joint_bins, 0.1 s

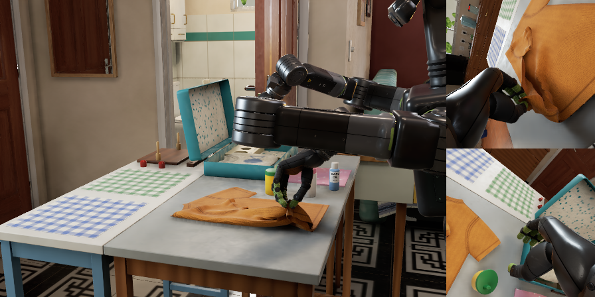R joints 100 51 -73 109 -116 88 -121, 554 -226 171, 0 0 -100, 100 -8 0, 52, tips 15 13 124, 21 80 125, 4 80 125, -13 81 122, -28 83 109. L joints 106 13 -99 131 59 -111 95, 377 50 69, 7 41 -91, -98 18 1, 1, tips 16 -41 122, 21 -57 125, 4 -56 124, -12 -53 122, -28 -56 109. Torso joints 180. Base. Camera 97 1165 460, 37 -91 -22, -93 -37 -2

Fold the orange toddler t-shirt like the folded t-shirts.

128 128 128 128 128 128 128 138 128 128 128 128 128 128 128 128 128 128 128 128 128 128 128 131 121 126 123 133 126 132 0 128 128 128 128 128 128 128 128 128 128 128 128 128 128 128 128 128 128 128
